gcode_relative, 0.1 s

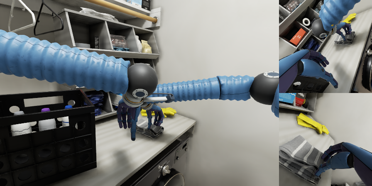R 759 98 63, 9 -9 -99, 70 -70 12, 42, tips 15 13 144, 23 70 142, 6 70 142, -10 70 138. L 489 205 173, 8 3 -100, -93 -37 -9, 58, tips 15 -5 144, 23 -77 142, 6 -78 142, -11 -78 137. Camera 26 175 432, 97 1 -24, 2 -100 5

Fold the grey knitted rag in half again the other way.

T1 G91 G1 X1.3 Y-5.6 Z-0.4 A-1.7 B-2.1 C0.0 S42.1
T2 G91 G1 X0.0 Y0.0 Z0.0 A0.0 B0.0 C0.0 S57.7
